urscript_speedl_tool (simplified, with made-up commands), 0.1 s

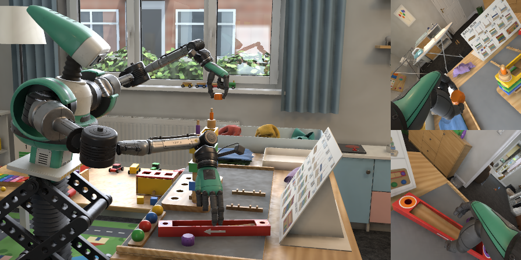R 64 489 1263, 5 100 1, 6 0 -100, 66, tips 15 6 124, 24 87 125, 7 88 125, -10 40 66, -21 39 60. L 96 213 1880, 0 100 0, -95 0 32, 19, tips 15 -22 124, 15 -69 125, 6 -44 67, -10 -42 59, -21 -40 54. Base. Camera 549, 0 19 98, 100 -1 0

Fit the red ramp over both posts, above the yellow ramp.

right: speedl(in_tool([-0.003, -0.002, 0.048, 0.00, 0.00, 0.00]), a=5)
right: rq_move(79)
right: set_thumb([0.000, 0.000, 0.000])
right: set_index([0.000, 0.000, 0.000])
right: set_middle([0.000, 0.000, 0.000])
right: set_ring([0.000, 0.000, 0.000])
right: set_little([0.000, 0.000, 0.000])
left: speedl(in_tool([0.000, 0.000, 0.000, 0.00, 0.00, 0.00]), a=5)
left: rq_move(243)
left: set_thumb([0.000, 0.000, 0.000])
left: set_index([0.000, 0.000, 0.000])
left: set_middle([0.000, 0.000, 0.000])
left: set_ring([0.000, 0.000, 0.000])
left: set_little([0.000, 0.000, 0.000])
set_base([0.000, 0.000, 0.00])
